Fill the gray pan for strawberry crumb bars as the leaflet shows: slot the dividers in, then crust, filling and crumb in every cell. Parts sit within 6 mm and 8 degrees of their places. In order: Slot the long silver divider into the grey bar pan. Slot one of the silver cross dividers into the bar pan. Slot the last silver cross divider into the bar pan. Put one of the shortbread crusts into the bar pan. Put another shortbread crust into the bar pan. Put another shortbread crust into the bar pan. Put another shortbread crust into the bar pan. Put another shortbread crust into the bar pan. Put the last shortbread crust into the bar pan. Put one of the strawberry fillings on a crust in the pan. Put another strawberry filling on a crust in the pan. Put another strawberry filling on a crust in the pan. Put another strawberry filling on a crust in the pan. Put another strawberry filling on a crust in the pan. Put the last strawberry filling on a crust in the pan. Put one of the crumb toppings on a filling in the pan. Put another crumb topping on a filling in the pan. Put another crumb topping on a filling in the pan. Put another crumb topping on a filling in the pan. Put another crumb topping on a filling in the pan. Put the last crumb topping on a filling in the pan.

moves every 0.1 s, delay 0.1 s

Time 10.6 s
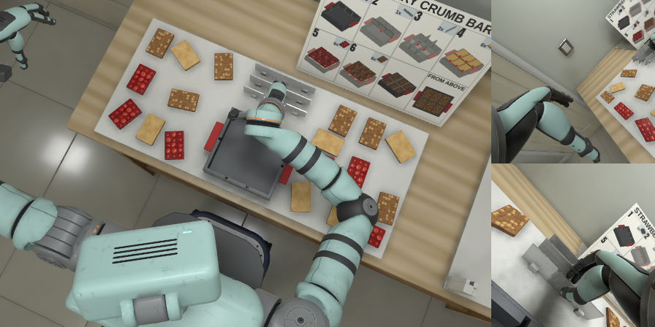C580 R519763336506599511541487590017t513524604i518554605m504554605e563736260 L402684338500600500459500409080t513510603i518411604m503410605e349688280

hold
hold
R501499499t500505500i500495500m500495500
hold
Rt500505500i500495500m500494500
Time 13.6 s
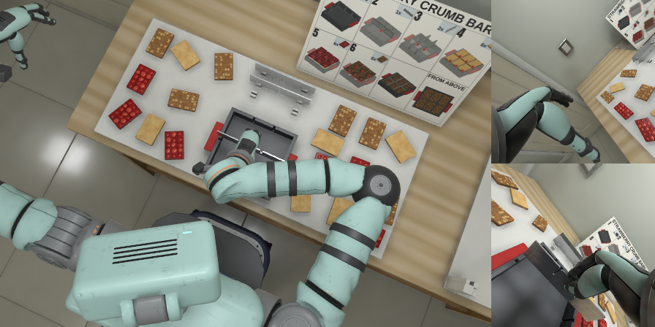C580 R503746301513599507540488591000t513535604i518544605m504544605e562700269 L402684338500600500459500409080t513510603i518411604m503410605e349688281

hold
hold
R500503498501498498500
R500507498501497497500e496502502
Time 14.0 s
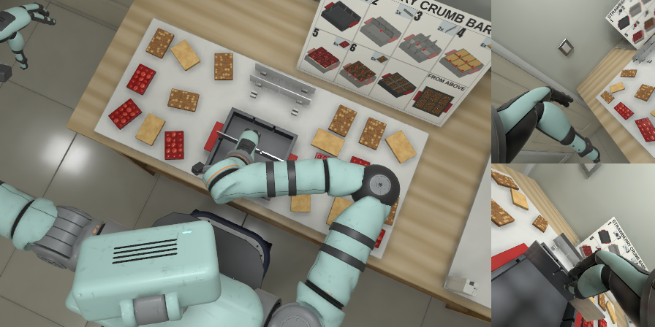C580 R503747301514599508539487591000t513535604i518544605m504544605e562700270 L402684338500600500459500409080t513510603i518411604m503410605e349688280

R501507498501498498500e498499501
R501505498e500498500
hold
hold
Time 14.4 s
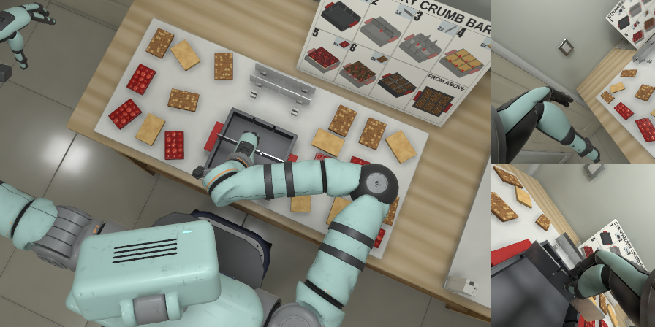C580 R503750301516598509537486592000t513535604i518544605m504544605e562699270 L402684338500600500459500409080t513510603i518411604m503410605e349688280

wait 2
R500499499
hold
R501500499
R501503498
R501506498
